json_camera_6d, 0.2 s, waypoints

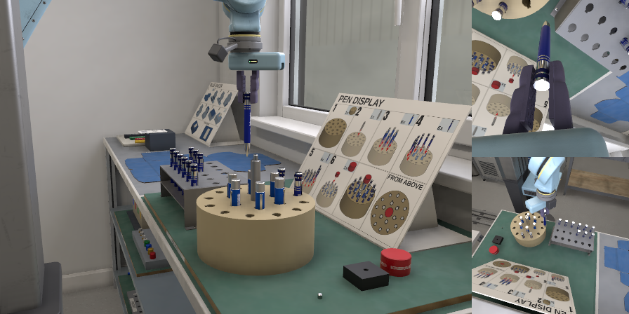R 17 -121 898, 0 98 20, -94 -7 35, 14. Camera 350, 0 -98 -20
{"arm": {"position": [0.017, -0.121, 0.898], "rotation": [-0.352, 0.191, -0.916, -0.936, -0.069, 0.345], "gripper": 0.014}}

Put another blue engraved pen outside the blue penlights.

{"arm": {"position": [0.033, -0.106, 0.880], "rotation": [-0.213, 0.199, -0.957, -0.977, -0.037, 0.210], "gripper": 0.009}}
